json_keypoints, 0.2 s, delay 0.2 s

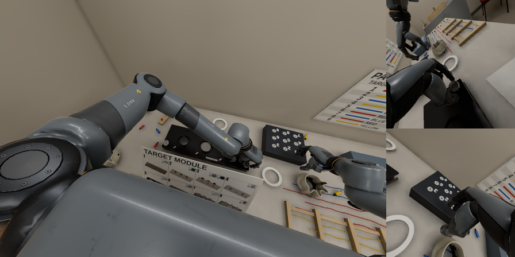R 451 -399 106, 0 1 -100, 100 2 0, 52, tips 17 12 124, 27 81 124, 6 81 125, -13 40 67. L 386 -173 60, 0 0 -100, 3 100 0, 21, tips 17 -20 124, 26 -72 125, 6 -44 75, -13 -40 66. Base. Head 17 57. Camera 117 20 685, 52 16 -84, 29 -96 0
{"right": {"points": [451.0, -400.1, 226.3, 415.0, -400.1, 106.3, 487.0, -398.4, 106.3], "thumb": [17.1, 12.5, 123.7], "index": [26.7, 80.9, 124.4], "middle": [5.6, 81.2, 124.6], "ring": [-13.1, 40.3, 67.2]}, "left": {"points": [386.9, -173.3, 180.4, 386.9, -152.5, 60.5, 385.7, -193.2, 60.3], "thumb": [16.6, -20.5, 123.5], "index": [25.8, -71.6, 125.0], "middle": [5.6, -43.9, 74.6], "ring": [-13.1, -40.1, 66.2]}, "base": [0.0, 0.0, 0.000], "head": [0.299, 1.000]}

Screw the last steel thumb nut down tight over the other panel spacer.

{"right": {"points": [450.8, -399.9, 226.4, 415.0, -400.0, 106.4, 486.5, -398.2, 106.4], "thumb": [17.2, 12.6, 123.7], "index": [26.6, 80.6, 124.1], "middle": [5.6, 81.3, 124.6], "ring": [-13.1, 40.3, 67.5]}, "left": {"points": [386.7, -173.1, 180.4, 386.5, -162.6, 60.5, 385.9, -182.6, 60.4], "thumb": [18.0, -37.1, 120.5], "index": [24.5, -55.5, 121.1], "middle": [5.6, -43.9, 72.6], "ring": [-13.1, -40.1, 64.2]}}
